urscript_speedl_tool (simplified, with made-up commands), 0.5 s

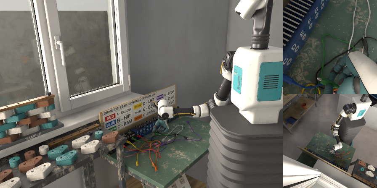R 62 727 1385, -55 81 -18, 57 53 63, 0, tips 18 35 106, 19 55 108, 7 45 63, -11 43 56, -22 42 51. Base. Camera 783, -1 30 95, 100 4 0

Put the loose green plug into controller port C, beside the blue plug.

speedl(in_tool([0.059, 0.009, 0.030, -0.03, -0.04, 0.08]), a=5)
rq_move(255)
set_thumb([0.000, 0.000, 0.000])
set_index([0.000, 0.000, 0.000])
set_middle([0.000, 0.000, 0.000])
set_ring([0.000, 0.000, 0.000])
set_little([0.000, 0.000, 0.000])
set_base([0.000, 0.000, 0.000])
